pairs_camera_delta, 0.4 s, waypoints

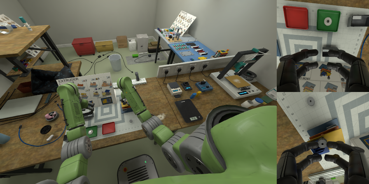R -81 80 807, 2 54 84, -99 -12 10, 18, tips 18 -17 130, 18 17 130, -18 11 128, -18 -10 128. L -385 152 714, 0 63 78, -96 21 -18, 22, tips 18 19 131, 18 -19 130, -18 -19 130, -18 18 130. Base. Camera 787, 0 -63 -78

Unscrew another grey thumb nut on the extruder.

R: position x=-16 y=+6 z=-2 rotation rx=-0.1 ry=-35.6 rz=-43.9 grip=-14 thumb thumb_x=+0 thumb_y=+3 thumb_z=-2 index index_x=+0 index_y=-6 index_z=-2 middle middle_x=+0 middle_y=+0 middle_z=+0 ring ring_x=+0 ring_y=-1 ring_z=+0 | L: position x=+0 y=+0 z=+0 rotation rx=-0.1 ry=+0.2 rz=+0.3 grip=-1 thumb thumb_x=+0 thumb_y=+0 thumb_z=-1 index index_x=+0 index_y=+0 index_z=+0 middle middle_x=+0 middle_y=+0 middle_z=+0 ring ring_x=+0 ring_y=+0 ring_z=+0 | base forward=+0 left=+0 turn_left=+0.0
